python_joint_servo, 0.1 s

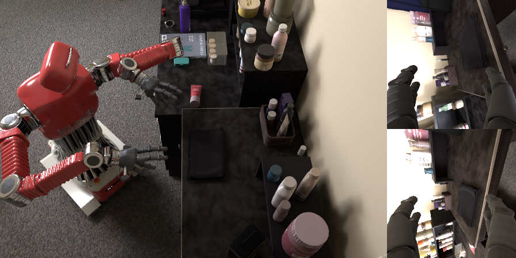R joints 121 28 -74 91 -105 45 24, 732 49 186, 62 69 -37, -25 -27 -93, 126, tips 18 -74 147, 18 74 147, -18 74 147, -18 -74 147. L joints 127 60 -66 138 -127 104 -104, 565 283 194, 91 22 -37, -36 -8 -93, 126, tips 18 75 147, 18 -74 147, -18 -74 147, -18 74 146. Torso joints 136. Camera 1248 -284 1300, -39 40 -83, 72 70 0
right.servo_j([2.104, 0.485, -1.295, 1.591, -1.830, 0.788, 0.427])
right.gripper.move(0.126)
right.move_thumb(0.018, -0.074, 0.147)
right.move_index(0.018, 0.074, 0.147)
right.move_middle(-0.018, 0.074, 0.147)
right.move_ring(-0.018, -0.074, 0.147)
left.servo_j([2.223, 1.048, -1.155, 2.414, -2.210, 1.822, -1.814])
left.gripper.move(0.126)
left.move_thumb(0.018, 0.075, 0.147)
left.move_index(0.018, -0.074, 0.147)
left.move_middle(-0.018, -0.074, 0.147)
left.move_ring(-0.018, 0.074, 0.146)
torso.move(0.136)

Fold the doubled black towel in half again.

finish()
